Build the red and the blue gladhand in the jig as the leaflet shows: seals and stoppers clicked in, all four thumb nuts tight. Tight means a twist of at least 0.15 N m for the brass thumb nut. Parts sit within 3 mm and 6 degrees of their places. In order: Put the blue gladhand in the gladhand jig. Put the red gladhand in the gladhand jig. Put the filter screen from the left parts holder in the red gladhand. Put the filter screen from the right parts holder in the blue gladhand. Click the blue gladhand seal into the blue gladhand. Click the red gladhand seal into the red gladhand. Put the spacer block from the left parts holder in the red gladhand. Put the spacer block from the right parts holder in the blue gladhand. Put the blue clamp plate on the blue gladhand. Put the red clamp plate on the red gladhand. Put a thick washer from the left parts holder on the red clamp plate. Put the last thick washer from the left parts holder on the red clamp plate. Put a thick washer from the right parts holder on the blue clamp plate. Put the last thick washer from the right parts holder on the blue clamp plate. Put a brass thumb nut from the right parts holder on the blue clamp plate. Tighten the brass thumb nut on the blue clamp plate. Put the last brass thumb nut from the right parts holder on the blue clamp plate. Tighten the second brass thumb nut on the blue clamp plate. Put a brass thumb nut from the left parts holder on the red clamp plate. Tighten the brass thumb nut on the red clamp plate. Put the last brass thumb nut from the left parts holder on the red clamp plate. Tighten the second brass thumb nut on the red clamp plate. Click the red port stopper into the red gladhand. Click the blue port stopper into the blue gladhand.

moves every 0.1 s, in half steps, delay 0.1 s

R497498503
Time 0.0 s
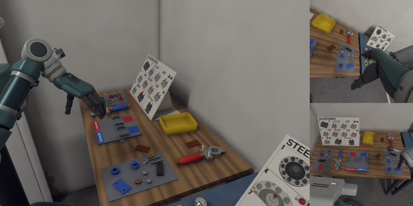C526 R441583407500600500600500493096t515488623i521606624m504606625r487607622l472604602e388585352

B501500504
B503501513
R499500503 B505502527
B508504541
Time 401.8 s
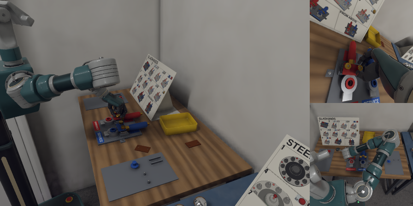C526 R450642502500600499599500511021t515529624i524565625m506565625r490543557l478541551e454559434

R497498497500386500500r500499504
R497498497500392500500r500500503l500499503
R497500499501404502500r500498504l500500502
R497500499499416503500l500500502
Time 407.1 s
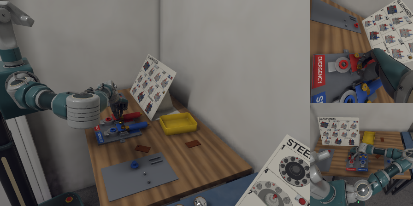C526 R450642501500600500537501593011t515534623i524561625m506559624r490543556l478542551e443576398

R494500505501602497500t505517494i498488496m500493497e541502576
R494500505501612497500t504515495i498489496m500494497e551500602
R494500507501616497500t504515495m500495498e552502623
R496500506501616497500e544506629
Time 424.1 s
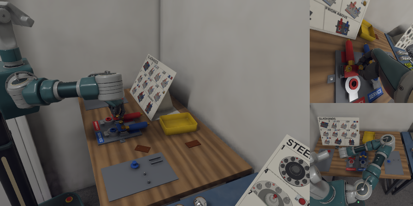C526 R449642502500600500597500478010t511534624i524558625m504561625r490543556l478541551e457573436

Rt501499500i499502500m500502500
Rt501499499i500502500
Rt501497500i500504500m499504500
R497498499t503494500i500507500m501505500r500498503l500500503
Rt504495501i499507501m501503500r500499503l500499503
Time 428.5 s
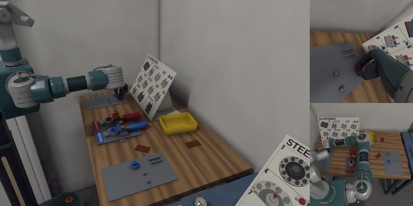C526 R443650575500600499552501586011t515530625i524556626m506557627r490540566l478539559e452579477

R493442442500472500500t502520494i498495497m499493497r500500497l501500497e518464430
R488456413501468502500m499492496r500500497e522474404
R489470399501468502500i498493497r500500497l501500497
R486484394498470501500r500500497
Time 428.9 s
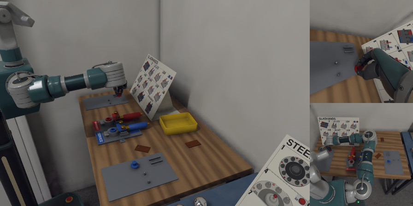C526 R443639565500600500536500593009t515533625i524556626m506557626r490540563l479539557e455572464

R486488394498470501500r500500497l500500498
R486488394498470501500
R488488393498470501500r500501497l500500498
R486488394498470501500e483498387
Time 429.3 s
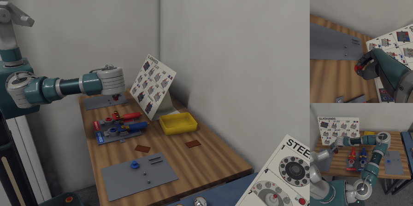C526 R441636544500600500516499599009t515533625i523556625m506557626r490540560l479540554e457570442

R486488394498470501500l500501498e476502386
R486488394498472501500e469510384
R488488393498472501500t501517495r499501499e461514386
R488498398499470503500e456522395
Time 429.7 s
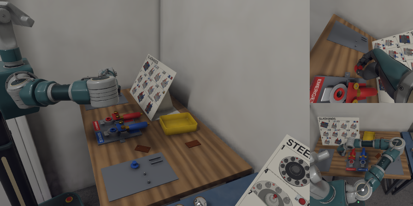C526 R438633522501600500496500600009t515533625i523556625m506557626r490541558l479540552e453571419

R488514407499466503500r500501499l500501499e456528410
R490532430498468501500
R493544461498476501500
R497538488498486501500t500516494r500501499
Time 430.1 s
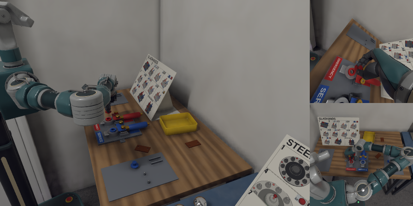C526 R437635504500600501474499597008t515534625i523556625m506557626r490542557l478541551e445576401

R497520499498494501500
hold
hold
hold
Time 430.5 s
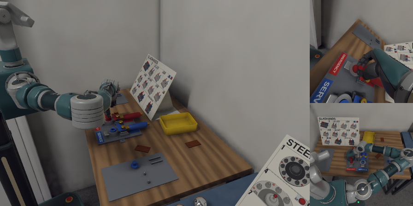C526 R437640502500600500468500595009t515533625i523556625m506557626r490542556l478541551e445578401

R498500501
hold
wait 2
R495506503507500497500
R494510505514500491500
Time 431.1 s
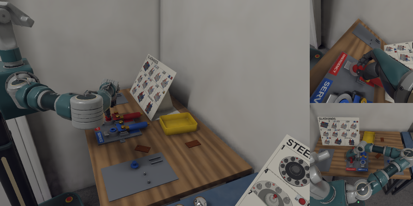C526 R437640502500600500468500595009t515533625i523556625m506557626r490542556l478541551e445578401

R495514503512500492500
R496512502
R496510502
R496508502
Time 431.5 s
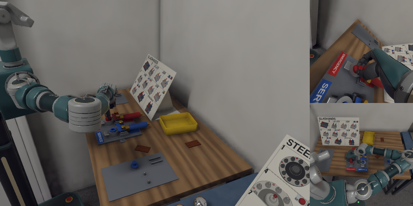C526 R436643503504600507468495595008t515533625i523556625m506557626r490542556l478541551e444579399

hold
hold
R498504501
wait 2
R498502501t500508498i500497499m500496499
